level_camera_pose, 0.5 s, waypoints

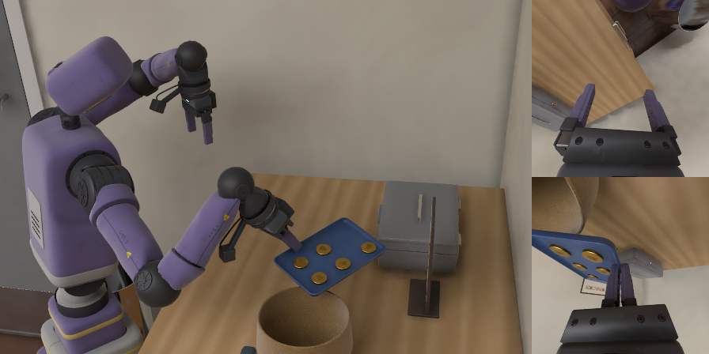R 5 774 1093, 52 84 17, -56 19 81, 2. L -188 703 1434, 0 100 0, -54 0 84, 68. Camera 950, -3 50 87, 100 6 0
R501693523552584517444519581002 L453676609500600500446500584068

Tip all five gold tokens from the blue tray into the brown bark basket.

R503693521554583514448519583000
